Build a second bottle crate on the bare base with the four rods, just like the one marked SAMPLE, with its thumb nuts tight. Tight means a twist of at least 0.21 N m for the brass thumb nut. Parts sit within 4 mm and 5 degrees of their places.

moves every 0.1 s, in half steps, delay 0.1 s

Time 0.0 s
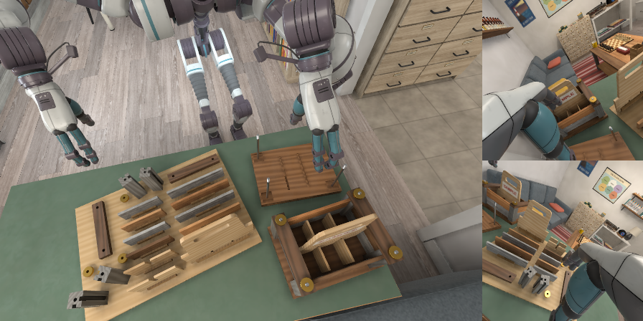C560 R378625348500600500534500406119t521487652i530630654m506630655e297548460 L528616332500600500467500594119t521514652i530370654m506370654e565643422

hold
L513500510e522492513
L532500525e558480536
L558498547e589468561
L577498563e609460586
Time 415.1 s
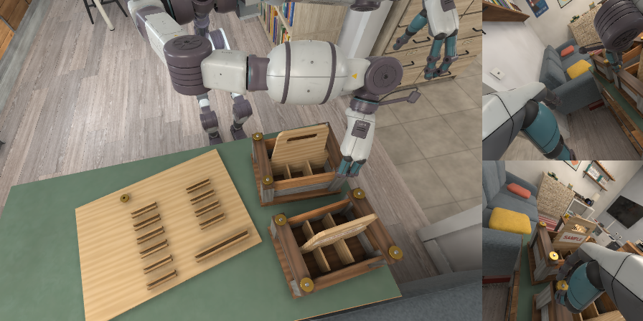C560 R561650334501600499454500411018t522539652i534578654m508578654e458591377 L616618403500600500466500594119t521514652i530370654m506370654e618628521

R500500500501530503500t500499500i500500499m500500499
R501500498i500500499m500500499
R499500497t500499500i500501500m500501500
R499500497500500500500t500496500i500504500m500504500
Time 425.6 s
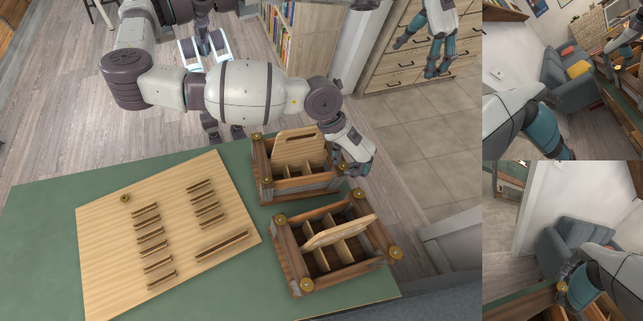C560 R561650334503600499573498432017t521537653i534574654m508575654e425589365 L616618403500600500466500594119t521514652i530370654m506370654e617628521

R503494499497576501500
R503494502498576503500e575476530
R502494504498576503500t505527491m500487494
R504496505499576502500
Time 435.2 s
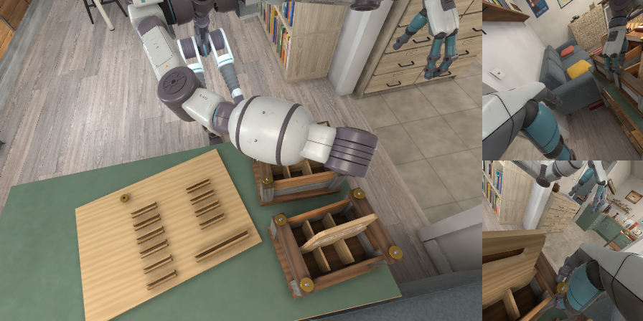C560 R561651335501600501579499561022t523533653i534574655m509577654e448610371 L616618403500600500466500594119t521514652i530370654m506370654e617628521

R499498502502558497500t503538486i497486495m499483493
R501498503502562497500t503536487m498482492
R502498504502562497500t503534487e432482481
R502498504502562497500t503532488i498487495
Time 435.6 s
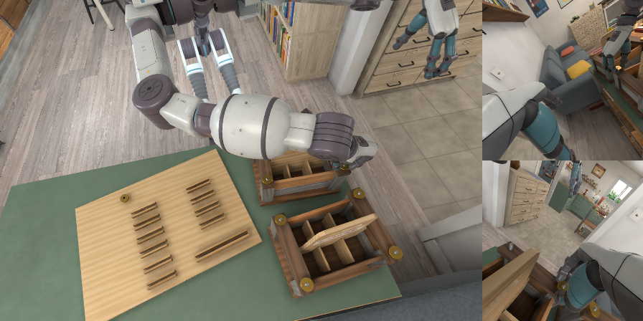C560 R561650335501600501597499523018t522538653i533575654m509578654e432611365 L616618403500600500466500594119t521514652i530370654m506370654e618628521

R502498501501562498500t502531489i499488496m500484493
R503498499498560499500t502529490
R501498498498560499500i498489496m500485493e482452499
R502496497499562497500t502528490i498490496
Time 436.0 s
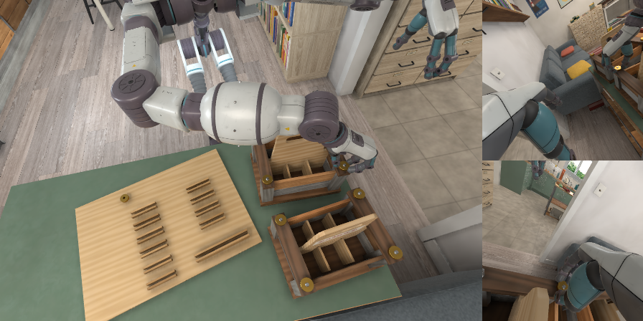C560 R561650335502600500597498477018t522538654i534574654m509577654e423603363 L616618403500600500466500594119t521514652i530370654m506370654e618628521

R502496497498564499500t502527491m499485494
R503494495498568499500i498491497e525454510
R503494495498572499500
R502494497498574499500t510528491i498493498
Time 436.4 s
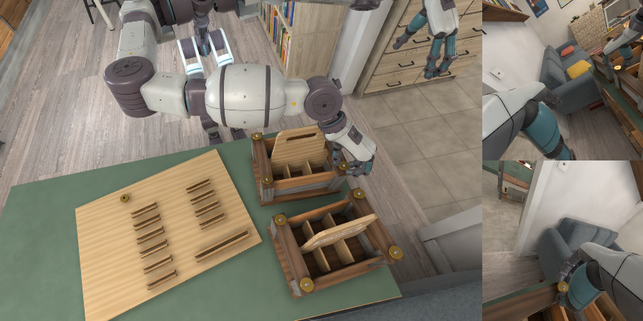C560 R561650335502600499576498435018t516536653i534573654m509577655e425594364 L616618403500600500466500594119t521514652i530370654m506370654e617628521

R501494498500574500500t509526492m500487494e558470520
R502496501499574502500t508525492
R502496504498574503500m500489495
R504496505501574503500e585490533
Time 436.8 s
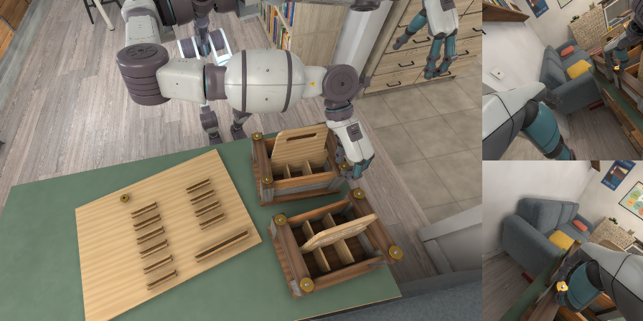C560 R561650334502600498530497405018t520537654i534575654m508576654e436588368 L616618403500600500466500594119t521514652i530370654m506370654e618628521

R503496506501574503500e584504535
R503498506501574503500e587534534
R503498506502572504500t504521494i498491497m500489495
R503498506502570504500t501508498i499496499m500495498
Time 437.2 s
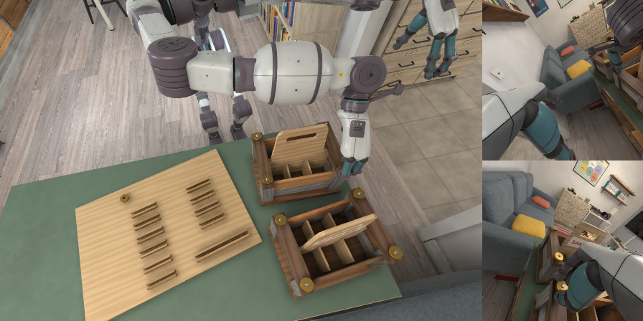C560 R561650334501600498475498403018t522539653i534576655m508577655e452591374 L616618403500600500466500594119t521514652i530370654m506370654e617628521

R503498506501566503500t499499500i500499500m500499500
R504498505501544503500t499499500i500499500m500501500
R504500500503518502500t500498500i500500499
Rt500498500i499500499m500499499
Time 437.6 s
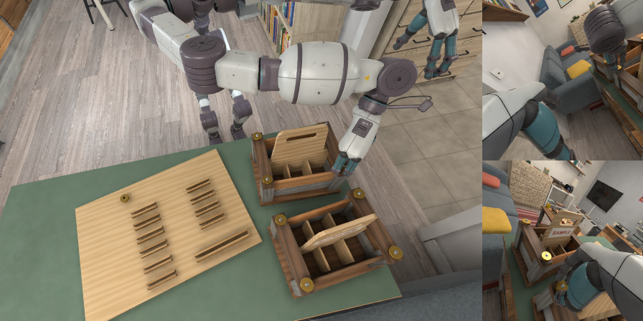C560 R561650334500600499436499423021t521538653i535578655m508580656e467596382 L616618403500600500466500594119t521514652i530370654m506370654e617628521

Rt500497500i499502499m500500499
Rt500494500i499506500m500504499
Rt500492500i499510500m501508499
R500500500i499512500m501510499
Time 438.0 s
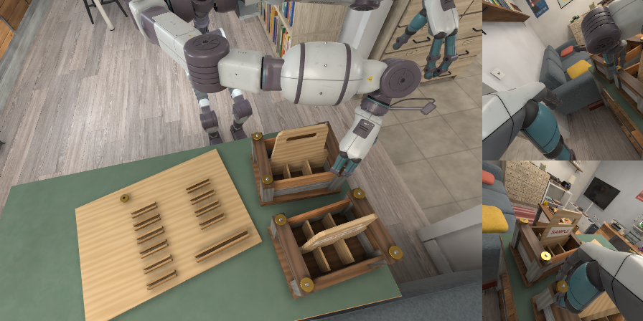C560 R562650334500600500435500424026t521534653i534580654m508581655e468596383 L616618403500600500466500594119t521514652i530370654m506370654e617628521

Ri500506500
Ri501501500m500502500
R499502502500478500500m500498500e475488483
R498502503500446500500i500498500
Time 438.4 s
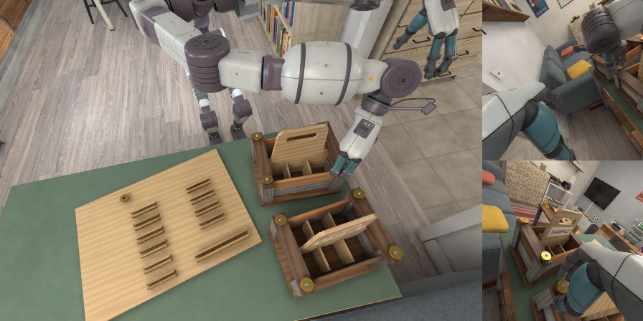C560 R562650334500600500435500424042t521528653i533590654m509591654e469596383 L616618403500600500466500594119t521514652i530370654m506370654e617628521

R495498504500420500500
R494496506500408500500e395482446
R494496506498402499500e388484449
R496496502499400497500e388498454
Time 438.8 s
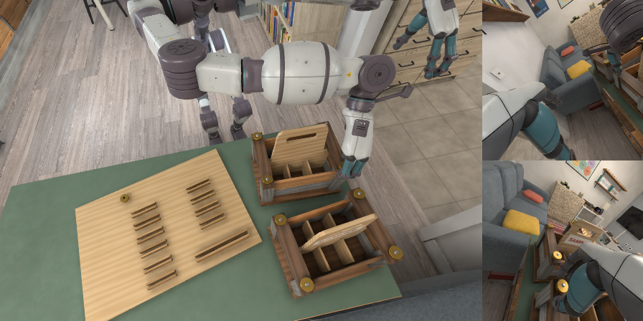C560 R561650335498600499482498402040t521528653i533588654m509588654e452592374 L616618403500600500466500594119t521514652i530370654m506370654e618628521

R498496496499400497500
R498496492499402495500e402524466
R499496490500406496500
R499498490500412496500e438526483
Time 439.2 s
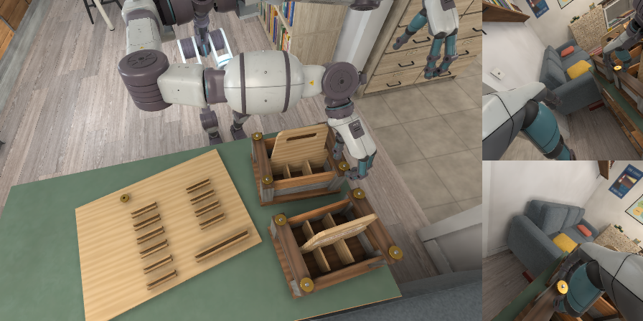C560 R561649335500600496553496416040t521528653i533588654m509588654e431593366 L616618403500600500466500594119t521514652i530370654m506370654e617628522

R501500494502422497500e459520490
R500500496502430497500
R501504498504432498500
R501504498504434498500
